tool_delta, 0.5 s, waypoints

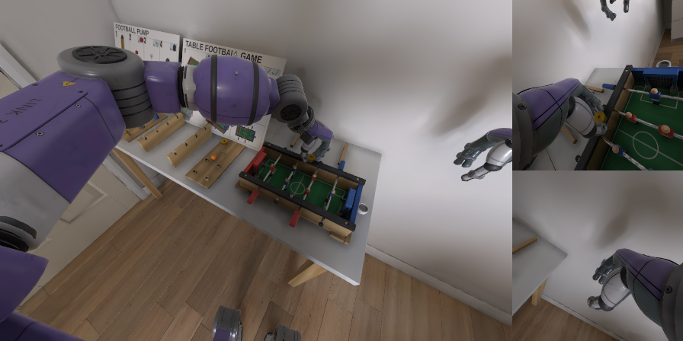R 488 308 250, 0 100 0, 50 0 87, 34, tips 15 22 124, 23 72 126, 6 72 126, -10 40 66. L 166 375 351, 0 100 0, -92 0 -39, 23, tips 16 -27 124, 24 -65 125, 7 -65 126, -10 -41 57. Base. Head 14 52. Camera 1238, 0 78 62, 100 0 0

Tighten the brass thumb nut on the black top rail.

R500500500500500500499t500501500i500500499m500500499r500500499 L500499500500500389505t499502500i500498500m500497500r500501506 B500500500
